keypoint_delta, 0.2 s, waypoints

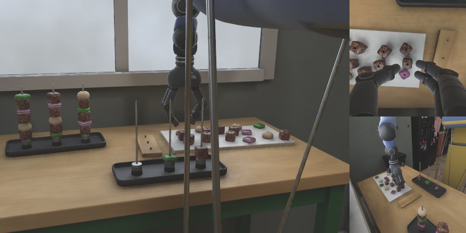R 34 329 1195, 0 100 0, -97 0 -25, 36, tips 0 -30 177, 15 29 178, -15 28 178. Camera 414, 0 26 97, 100 -2 0

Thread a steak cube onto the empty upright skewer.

R500504500501501501501501501t500499500i500501500m500500500
